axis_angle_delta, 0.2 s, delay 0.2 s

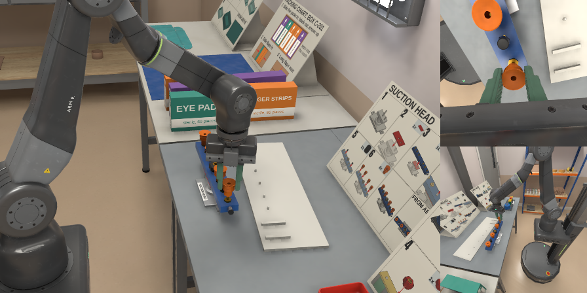R 505 70 120, 0 0 -100, 96 -28 0, 30. Base. Camera 226 -861 809, 22 83 -52, 97 -24 4

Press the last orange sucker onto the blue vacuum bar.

position: 0.0 0.1 -0.5; gripper: 2.0
